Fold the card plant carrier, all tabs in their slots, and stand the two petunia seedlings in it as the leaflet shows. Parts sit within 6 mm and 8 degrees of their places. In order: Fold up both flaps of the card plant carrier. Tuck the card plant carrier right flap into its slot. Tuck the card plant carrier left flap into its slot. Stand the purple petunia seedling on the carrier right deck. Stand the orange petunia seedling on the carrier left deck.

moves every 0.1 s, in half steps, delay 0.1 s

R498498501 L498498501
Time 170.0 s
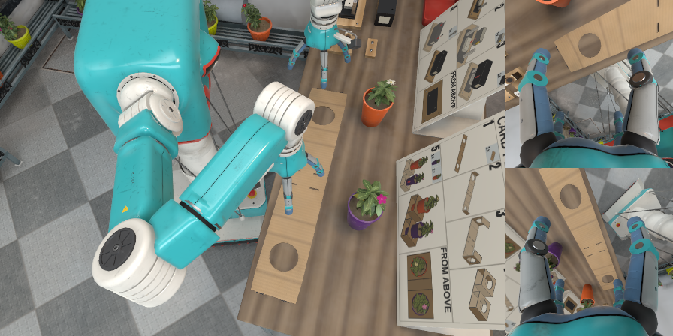C562 R502658330500600500492500600126t500427623i572500623m500572623r428500623e452615278 L528671417500600500508500400126t500573623i573500623m500427623r427500623e507631485

B499500504
B496500515
B493500532
R496496501 B489500547
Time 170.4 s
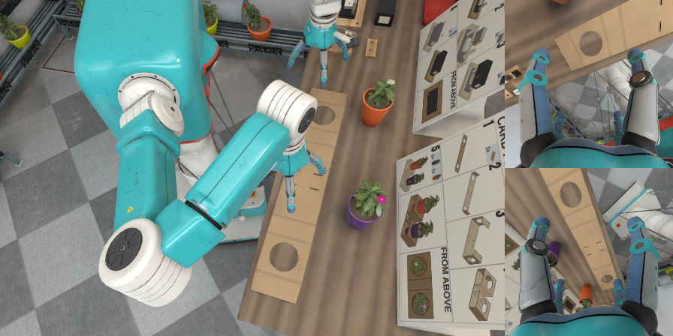C562 R503658332500600500489500599126t500427623i572500623m500572623r428500623e454615279 L527671419500600500511500401126t500573623i573500623m500427623r427500623e505631486

L498496501 B486502558
L501498502 B485503568
R500496500 B484504575
R501496502 B483505579
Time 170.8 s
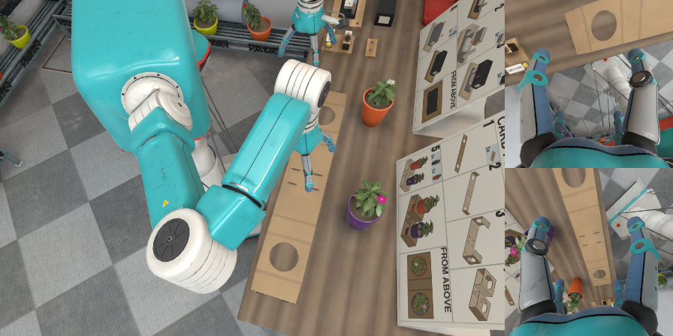C562 R510658343500600500474500597126t500427623i572500623m500572623r428500623e469616282 L520671433500600500526500403126t500573623i573500623m500427623r427500623e490631495

L497496499 B484507581
B486509579
B489510572
B492512560
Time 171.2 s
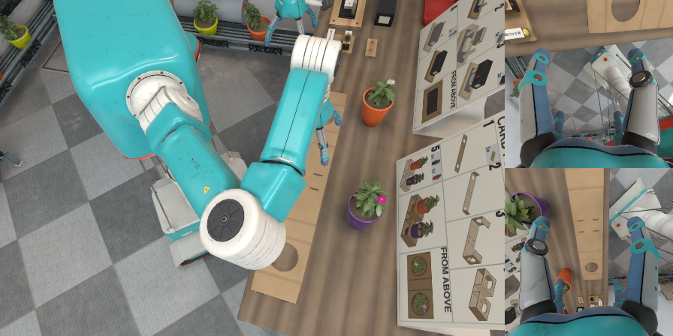C562 R516658357500600500459500591126t500427623i572500623m500572623r428500623e486617289 L510671447500600500541500409126t500573623i573500623m500427623r427500623e470631503

B496513541
R499498498 B496515522
B487515508
R495496493 L497494493 B472515507
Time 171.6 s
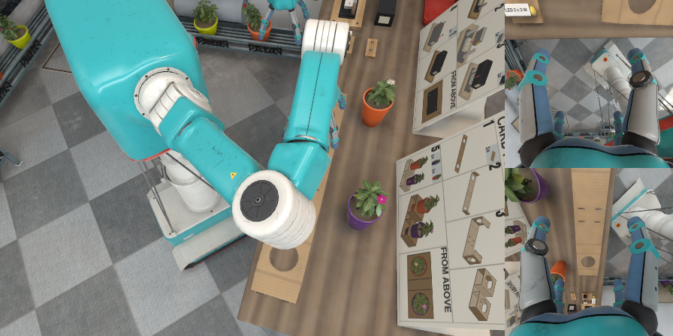C562 R519659363500600500452500588126t500427623i572500623m500572623r428500623e497616296 L507671453500600500548500412126t500573623i573500623m500427623r427500623e459631507

B458512521
R490494497 L491494499 B450511524
B448510524
R503500501 B450509524
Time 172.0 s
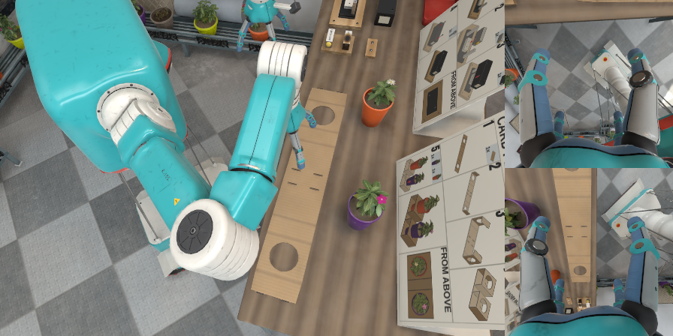C562 R500658351500600500454500589126t500427623i572500623m500572623r428500623e477615286 L490671441500600500546500411126t500573623i573500623m500427623r427500623e447631497

B458508524
B471508525
B486508524
B495508519
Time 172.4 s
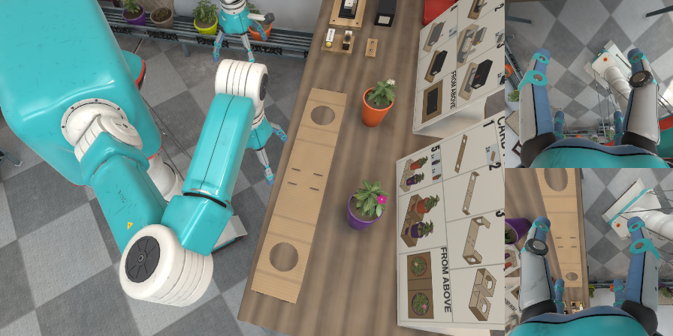C562 R486658345500600500453500589126t500427623i572500623m500572623r428500623e462616278 L476671435500600500546500411126t500573623i573500623m500427623r427500623e432631490

R504498505 L506500504 B498507496
B498507478
B497507462
R497496497 B497506451
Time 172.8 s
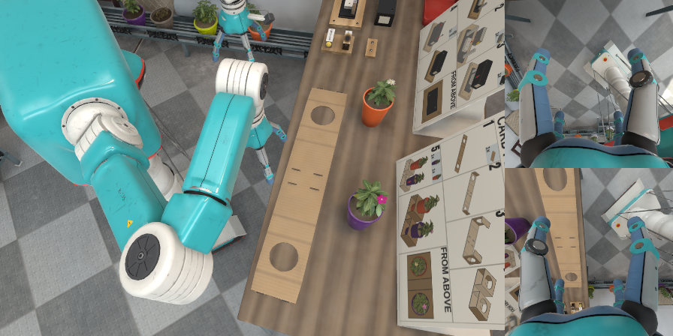C562 R485658343500600500455500589126t500427623i572500623m500572623r428500623e461615278 L476671433500600500545500411126t500573623i573500623m500427623r427500623e430631489

B497505444
L501498497 B497504434
B498502430
R497498499 B498499428
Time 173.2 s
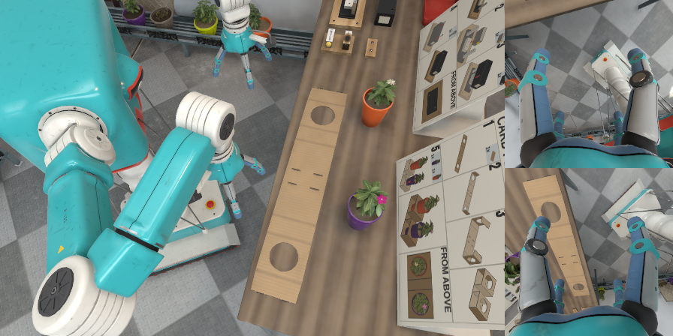C562 R471658326500600500471500596126t500427623i572500623m500572623r428500623e436614267 L478671416500600500528500404126t500573623i573500623m500427623r427500623e442631480

B498497422
B497496419
B497493422
B498490425
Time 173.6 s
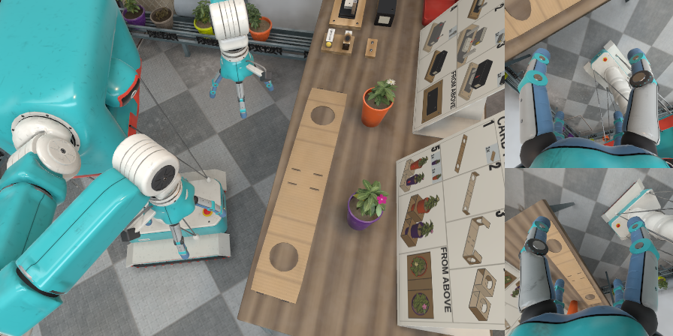C562 R450658308500600500494500600126t500427623i572500623m500572623r428500623e403614258 L477671395500600500506500400126t500573623i573500623m500427623r427500623e457631465

B498488425
B498487432
B498484442
B497482452
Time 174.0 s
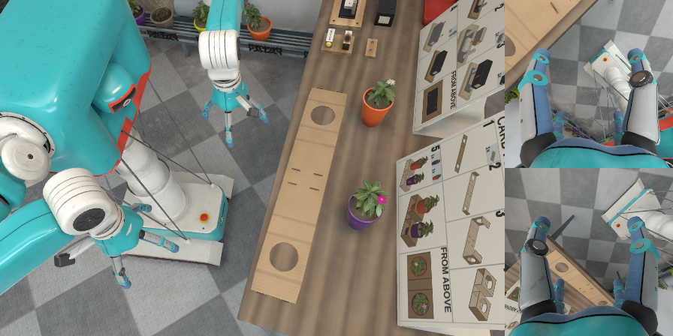C562 R429658296500600500515500599126t500427623i572500623m500572623r428500623e372613257 L474671375500600500485500401126t500573623i573500623m500427623r427500623e468631448

B496481462
R500496500 B496479472
B496478479
hold
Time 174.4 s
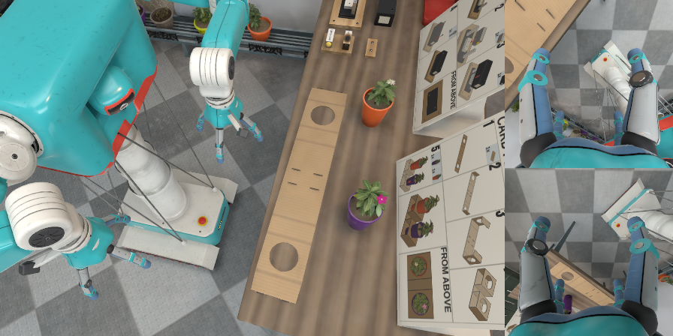C562 R419658292500600500525500597126t500427623i572500623m500572623r428500623e355614260 L471671366500600500475500403126t500573623i573500623m500427623r427500623e473631437

L499496503
hold
R498498501
hold
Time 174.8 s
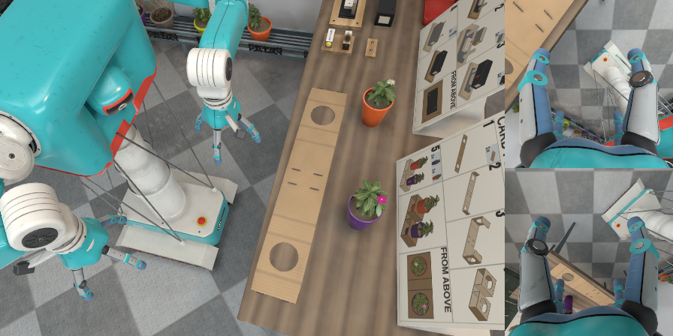C562 R417658292500600500525500597126t500427623i572500623m500572623r428500623e353614260 L470671366500600500475500403126t500573623i573500623m500427623r427500623e473631437

L500498500
R498496501
hold
hold
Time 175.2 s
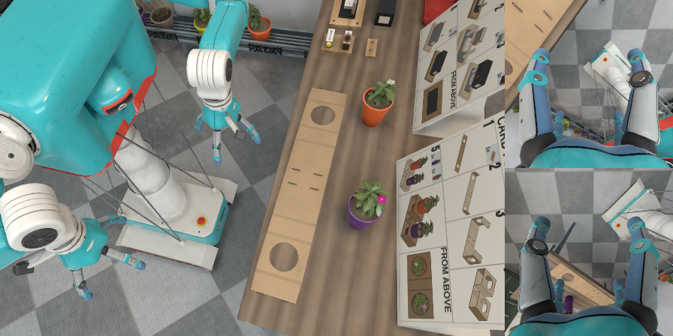C562 R417658292500600500526500597126t500427623i572500623m500572623r428500623e353615260 L470671365500600500474500403126t500573623i573500623m500427623r427500623e473631436

hold
B500500500
L496498500498500501500
L490500495496500506500
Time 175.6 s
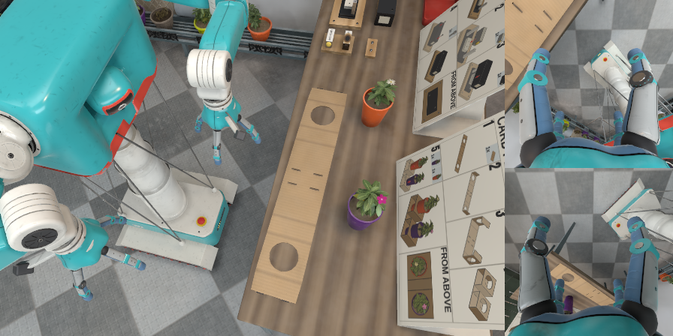C562 R417658292500600500526500597126t500427623i572500623m500572623r428500623e353615260 L470671365500600500474500403126t500573623i573500623m500427623r427500623e473631436

L484500491492500512500
L475502486487500518500e503508507
L467502480483498523500
L461500476477498530500e506518515
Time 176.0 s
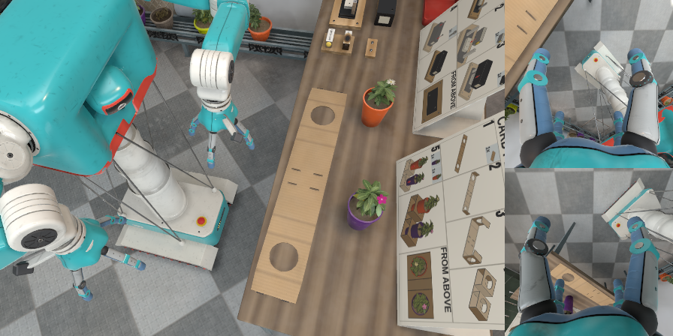C562 R417658292500600500526500597126t500427623i572500623m500572623r428500623e353614260 L466672362490599493475490404126t500573623i573500623m500427623r427500623e474633437

L455496470473496538500e507522519
L452486469471494543500e507526519
L449476466467490549500e507534523
L450462463464486552500e505536526
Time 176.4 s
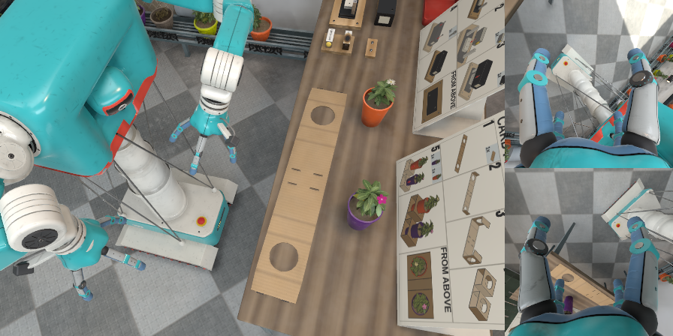C562 R417658292500600500526500597126t500427623i572500623m500572623r428500623e353615260 L455671355462588473485465408126t500573623i573500623m500427623r427500623e475638440

L456450463462482559500e504540528
L468436465462476563500e503544531
R500498500 L486422467461470568500e502546535
L505414473463466572500e501548536
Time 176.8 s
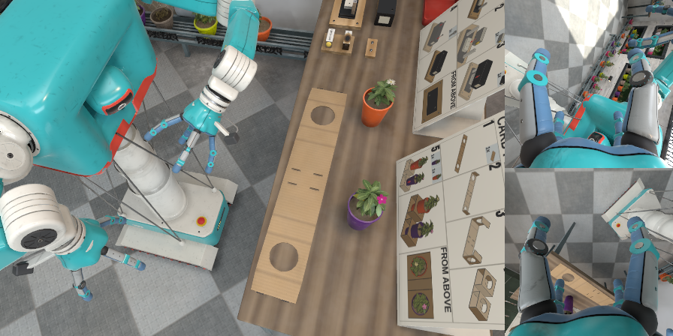C562 R417658292500600500526500597126t500427623i572500623m500572623r428500623e353615260 L446658346436552443522442422126t500573623i573500623m500427623r427500623e476646446

L528412479464462575500e499550537
L556412485468456580500e495552538
L584420496473454583500e491554538
L610436508478450585500e487554539
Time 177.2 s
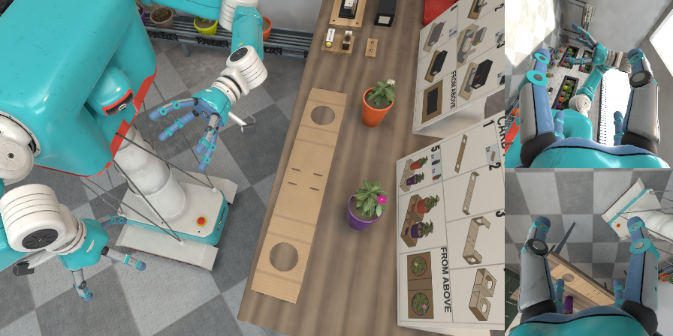C562 R417658292500600500526500597126t500427623i572500623m500572623r428500623e353615260 L455638342443498418574454450126t500573623i573500623m500427623r427500623e476656454

L629458520484448589500e486554542
L643482534488448594500
L650508549491450597500
L649530562493454601500
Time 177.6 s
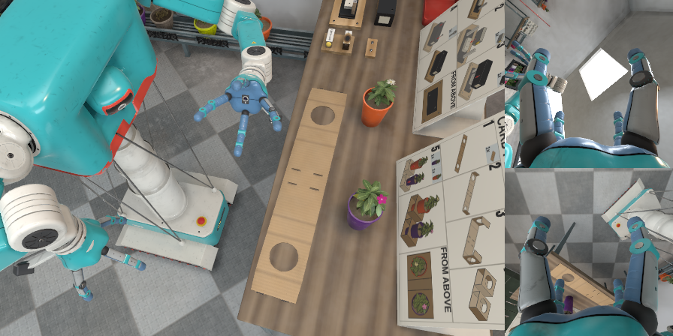C562 R417659292500600500526500597126t500427623i572500623m500572623r428500623e353615260 L486631347493466406598513487126t500573623i573500623m500427623r427500623e473668463

R498496501 L641552575492456603500
L631570588488458605500
L615580598483460602500
L599588606477458598500e467544538
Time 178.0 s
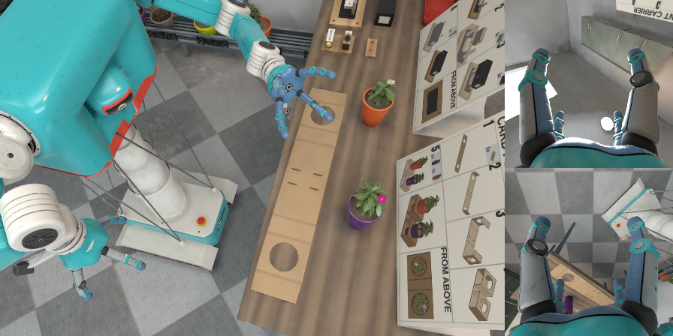C562 R417658292500600500526500597126t500427623i572500623m500572623r428500623e353615260 L518645364547476415560580511126t500573623i573500623m500427623r427500623e468677473

L580594613474458595500
L563594617471456588500e468534535
L546592613470456580500e470528535
L531588612470454573500e471526530
